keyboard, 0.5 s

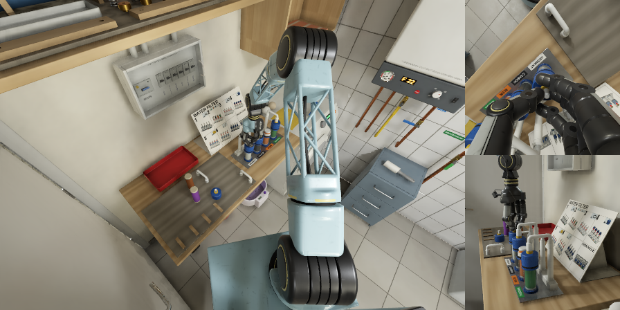R 109 864 793, 0 100 -1, -100 0 -3, 6, tips 0 -8 174, 30 -3 173, 0 21 179, -30 -3 173. Camera 1046, 0 78 62, 100 0 0

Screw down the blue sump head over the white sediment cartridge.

> a3 s4 e58 x6 middle 0 -2 -1
